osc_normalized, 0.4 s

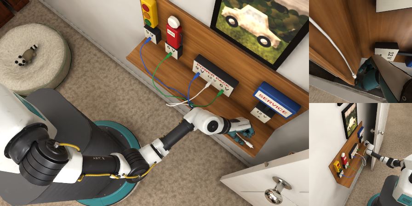R 543 -554 36, -8 -72 -69, 99 -11 0, 13, tips 15 27 125, 15 67 126, 7 44 74, -10 40 66, -21 39 59. Base. Camera 201 -484 1105, 18 27 -95, 69 -72 -7

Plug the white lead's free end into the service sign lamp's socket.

[0.034, -0.112, -0.091, 0.001, 0.003, 0.143, 0.73, 0.000, 0.000, 0.000, 0.000, 0.000, 0.000, 0.000, 0.000, 0.000, 0.000, 0.000, 0.000, 0.000, 0.000, 0.000, 0.000, 0.000, 0.000]
